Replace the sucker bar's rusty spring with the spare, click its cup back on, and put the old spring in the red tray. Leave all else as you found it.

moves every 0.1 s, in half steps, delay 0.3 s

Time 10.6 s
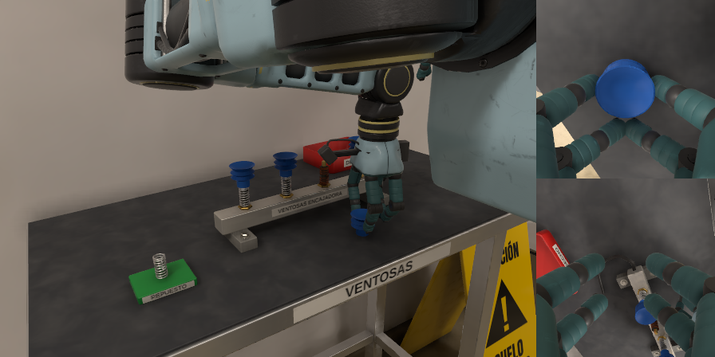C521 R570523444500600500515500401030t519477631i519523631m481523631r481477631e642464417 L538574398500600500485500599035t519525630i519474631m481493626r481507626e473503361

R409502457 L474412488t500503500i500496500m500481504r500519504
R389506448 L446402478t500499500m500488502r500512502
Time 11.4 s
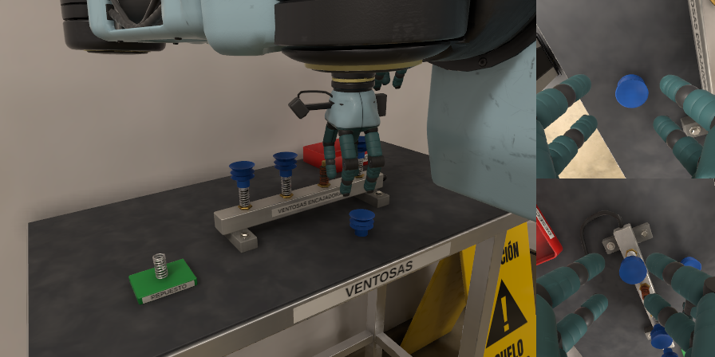C521 R545526433501600500515500401030t519477631i519523631m481523631r481477631e622460421 L525554394500600501485499599051t519533631i519467631m481468631r481532631e462493354

R397578449 L367490448
R416594459 L367498448
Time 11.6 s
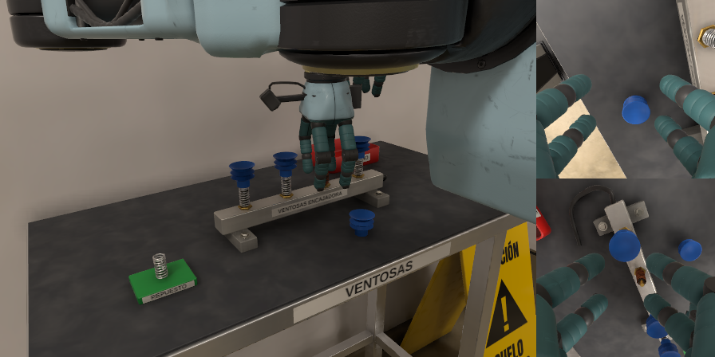C521 R535528429501600500515500401030t519477631i519523631m481523631r481477631e612459421 L515551390500600501485499599050t519533631i519467631m481467631r481533631e456491346

R438608469 L367506448
R464610481 L369514450
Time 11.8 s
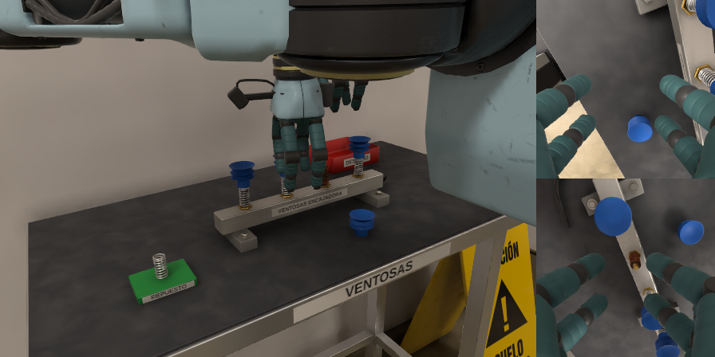C521 R526533425501600500515499401030t519477631i519523631m481523631r481477631e602461420 L504549386500600501485499599050t519533631i519467631m481467631r481533631e450490336

R484602490 L370520451e484506387
R495584497 L377530453
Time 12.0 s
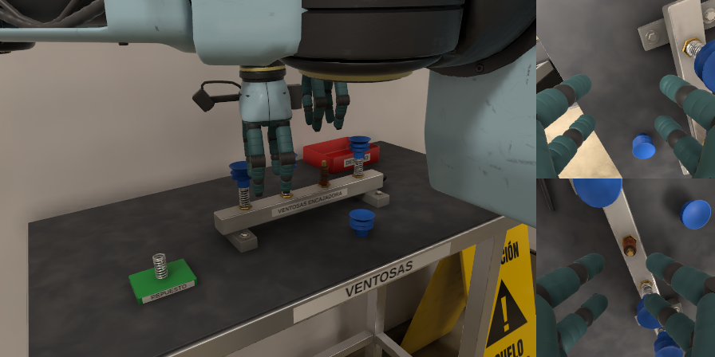C521 R519541421501600500515499401030t519477631i519523631m481523631r481477631e594464420 L493549383500600501485499599050t519533631i519467631m481467631r481533631e445490326

R502564499 L385538457
R503540500 L413544464
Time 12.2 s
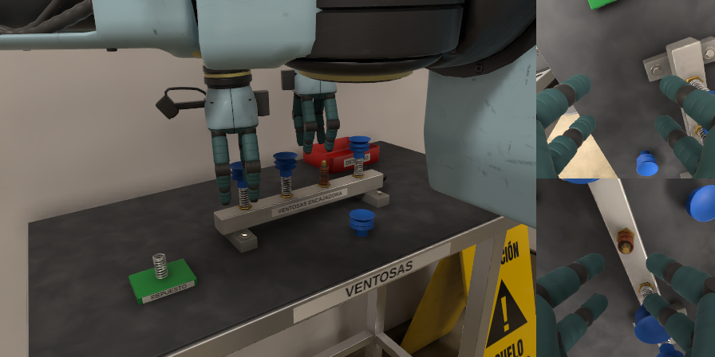C521 R516550420501600499515499401030t519477631i519523631m481523631r481477631e589468420 L483550379500600501485499599050t519533631i519467631m481467631r481533631e443491316

R503520500 L441540475
R503508500501500502500 L470528487
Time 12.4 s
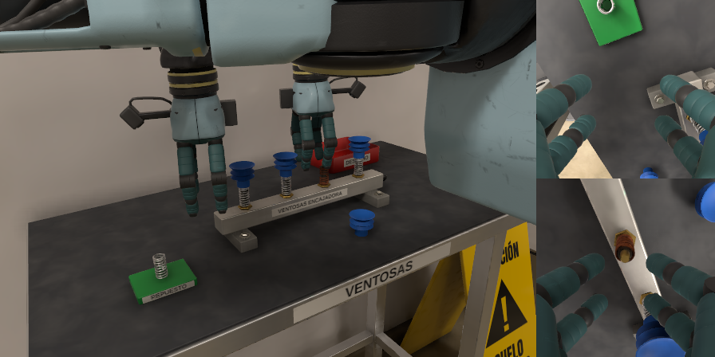C521 R515557420501600500515499401030t519477631i519523631m481523631r481477631e586472420 L473553375500600501485499599050t519533631i519467631m481467631r481533631e442491307

hold
R504500499 L497504497
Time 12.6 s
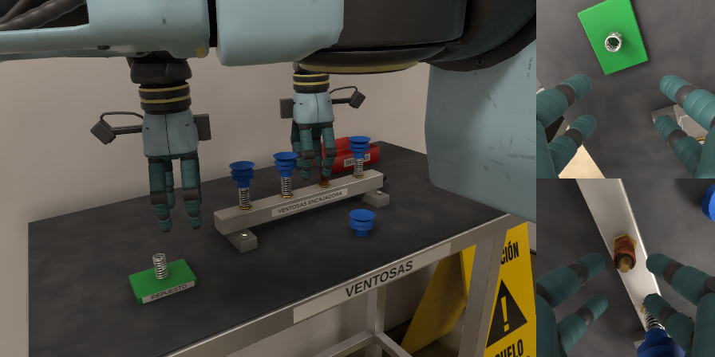C521 R515560420501600500515500401030t519477631i519523631m481523631r481477631e586474420 L466556373500600501485500599050t519533631i519467631m481467631r481533631e442492301

hold
hold
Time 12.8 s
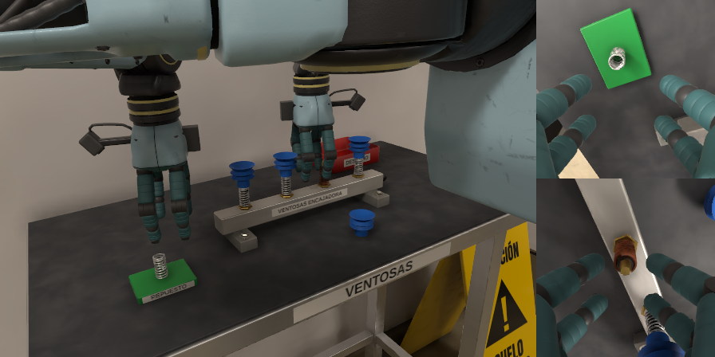C521 R515561420500600500515500401030t519477631i519523631m481523631r481477631e585474421 L463559372500600500485500599050t519533631i519467631m481467631r481533631e442493299

hold
hold
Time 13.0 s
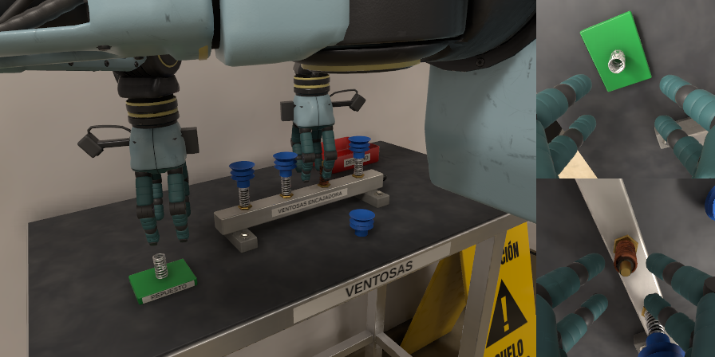C521 R515561420500600500515500401030t519477631i519523631m481523631r481477631e585474421 L463559371500600500485500599050t519533631i519467631m481467631r481533631e442493298

hold
R506500500 L507498502
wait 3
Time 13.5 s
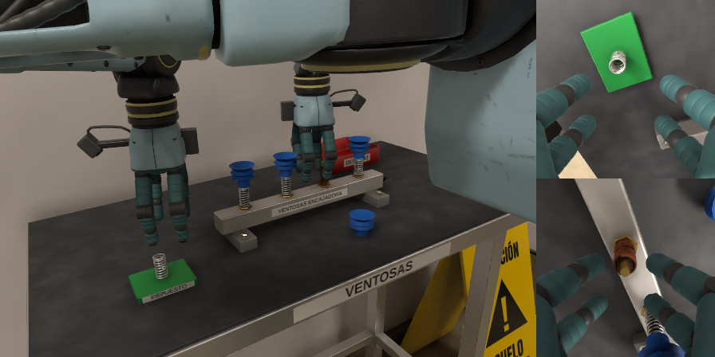C521 R515561420500600500515500401030t519477631i519523631m481523631r481477631e586474421 L463559371500600500485500599050t519533631i519467631m481467631r481533631e442493298

R503498500
hold
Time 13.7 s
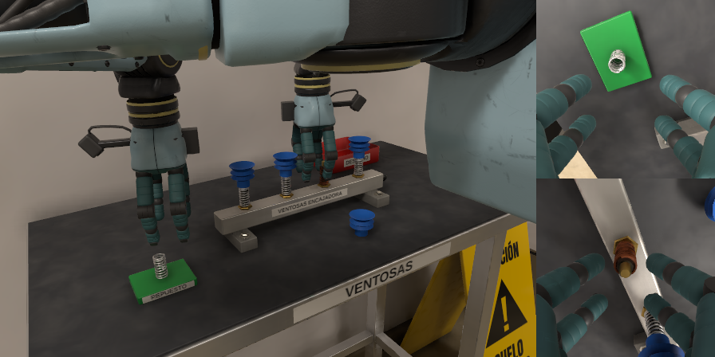C521 R516561420500600500515500401030t519477631i519523631m481523631r481477631e586474421 L463559372500600500485500599050t519533631i519467631m481467631r481533631e442493299

hold
R504498499t500510500i500491500m500491500r500509500 L502508493t500490500i500509500m500505500r500495500
Rt500512500i500489500m500488500r500512500 L502522487i500510500
Rt500506500i500494500m500494500r500506500 L500544484t500495500i500505500m500505500r500495500
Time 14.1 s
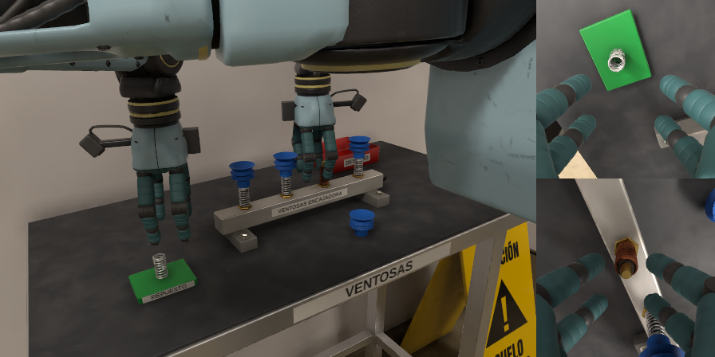C521 R516561420500600500515500401030t519477631i519523631m481523631r481477631e586474421 L463559372500600500485500599050t519533631i519467631m481467631r481533631e442493299

Rt500505498i500493498m500493498r500507498 L499560487t500497500i500505500m500506500r500494500
Rt500508496i500486495m500488495r500512495 L501562492m500506500r500494500
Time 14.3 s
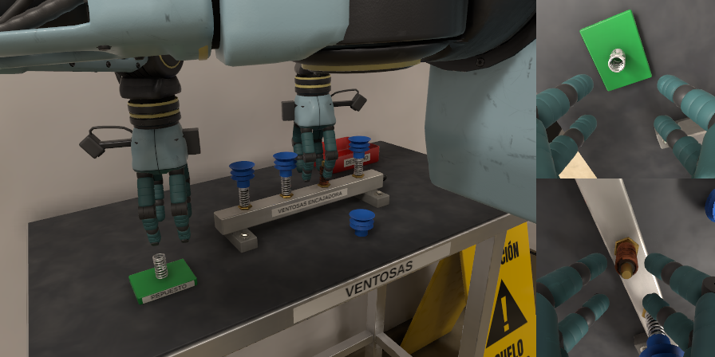C521 R516561420500600500515500401022t519482631i519520631m481520631r481480631e586474421 L463560371500600500485500599042t519529631i519470631m481469631r481531631e442493299

Rt500513494i500480491m500482491r500518491 L502552493t500496499i500505499m500505499r500495499
R504488499m500485493r500515493 L502532496t500499500i500501500m500501500r500499500
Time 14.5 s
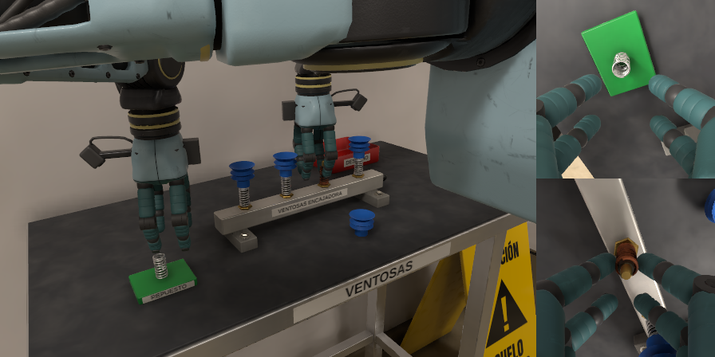C521 R516561420500600500515500401014t519486632i519516631m481514631r481486631e586474421 L463563370500600500485500599035t519525631i519474631m481472631r481528631e442494298

R504474499t500512495 Lm500501500r500499500
R504452499
